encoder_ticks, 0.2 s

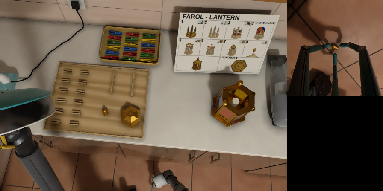R joints 20 44 -50 61 -134 29 8, 273 -368 32, 0 0 -100, -99 -17 0, 38, tips 0 -25 200, 22 12 200, -22 12 200. Torso joints 60. Base. Camera 214 -265 2041, 36 -6 -93, -17 -99 0
2275,2552,1483,2745,528,2379,2140,38,0,-25,200,22,12,200,-22,12,200,60,0,0,2048

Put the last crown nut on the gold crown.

2288,2529,1473,2692,556,2356,2098,38,0,-26,200,21,12,200,-21,12,200,60,0,0,2048
